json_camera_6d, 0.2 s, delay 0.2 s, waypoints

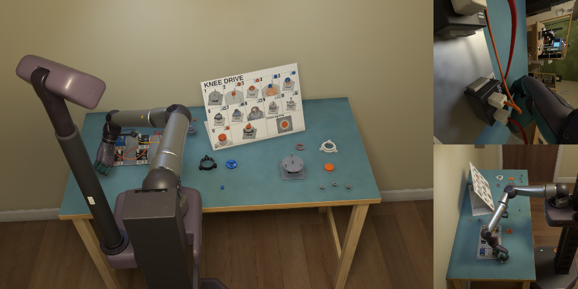R -497 107 1917, -58 58 58, 25 80 -55, 2, tips 18 33 106, 19 57 107, 7 44 73, -10 40 65, -21 39 59. Base. Camera 1429, -7 -69 -72
{"arm": {"position": [-0.497, 0.107, 1.917], "rotation": [0.779, 0.174, 0.602, 0.246, 0.799, -0.549], "gripper": 0.002, "thumb": [0.018, 0.033, 0.106], "index": [0.019, 0.057, 0.107], "middle": [0.007, 0.044, 0.073], "ring": [-0.010, 0.040, 0.065], "little": [-0.021, 0.039, 0.059]}, "base": [0.000, 0.000, 0.000]}

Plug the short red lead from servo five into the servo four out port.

{"arm": {"position": [-0.496, 0.108, 1.917], "rotation": [0.779, 0.173, 0.603, 0.246, 0.800, -0.548], "gripper": 0.000, "thumb": [0.019, 0.047, 0.099], "index": [0.021, 0.045, 0.100], "middle": [0.007, 0.044, 0.069], "ring": [-0.010, 0.040, 0.061], "little": [-0.020, 0.039, 0.056]}, "base": [0.000, 0.000, 0.000]}
